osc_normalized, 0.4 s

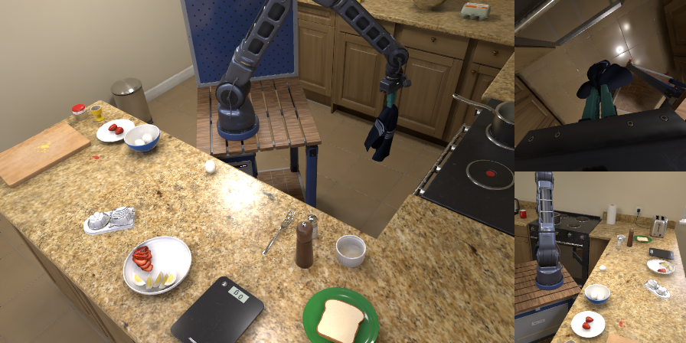R 286 582 976, 4 4 -100, 50 -86 -1, 5. Camera 1718 -60 1965, -75 2 -67, 10 99 -8

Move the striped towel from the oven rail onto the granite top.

[0.298, -0.507, 0.005, -0.032, 0.046, -0.325, 0.88]
